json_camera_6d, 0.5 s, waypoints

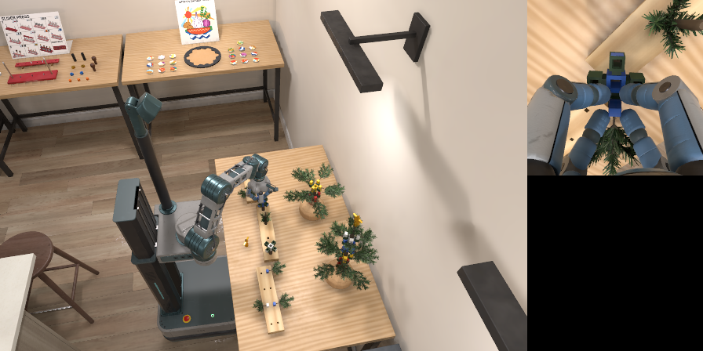R -21 110 1913, 1 63 77, -98 15 -11, 22, tips 0 -20 157, 20 0 157, 0 21 157, -22 0 158. Base. Camera 1665, -1 -63 -77
{"arm": {"position": [-0.021, 0.110, 1.913], "rotation": [0.181, 0.761, -0.623, -0.983, 0.146, -0.108], "gripper": 0.022, "thumb": [0.000, -0.020, 0.157], "index": [0.020, 0.000, 0.157], "middle": [0.000, 0.021, 0.157], "ring": [-0.022, 0.000, 0.158]}, "base": [0.000, 0.000, 0.000]}

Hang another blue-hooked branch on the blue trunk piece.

{"arm": {"position": [-0.025, 0.070, 1.885], "rotation": [0.228, 0.749, -0.622, -0.974, 0.182, -0.139], "gripper": 0.023, "thumb": [0.000, -0.021, 0.157], "index": [0.022, 0.000, 0.157], "middle": [0.000, 0.021, 0.158], "ring": [-0.021, 0.000, 0.158]}, "base": [0.000, 0.000, 0.000]}
